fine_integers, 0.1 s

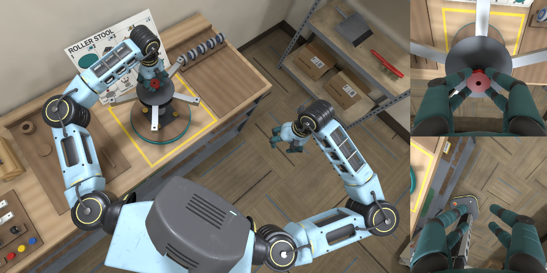R 403 -271 1126, 0 -1 -100, -12 -99 1, 36, tips 19 -26 131, 19 26 131, -19 26 131, -19 -26 131. L 551 233 1094, 1 0 -100, 80 -60 1, 19, tips 19 18 130, 19 -18 130, -19 -19 130, -19 18 130. Base. Camera 83 10 1861, 36 -1 -93, 19 -98 9
40324,-27073,112631,31289,-1839,-3,3636,1853,-2609,13105,1857,2647,13066,-1857,2626,13122,-1857,-2633,13099,55113,23292,109404,28046,14073,105,1942,1903,1780,13041,1857,-1782,12996,-1857,-1903,13029,-1857,1797,13039,0,0,0

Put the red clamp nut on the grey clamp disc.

40376,-27040,112634,31285,-1836,-10,3615,1853,-2605,13109,1857,2691,13059,-1857,2633,13117,-1857,-2631,13098,55258,23349,109254,28056,14080,55,446,1691,-175,12212,2157,1119,11497,-1557,1297,11229,-1557,-1203,11439,2,0,-1
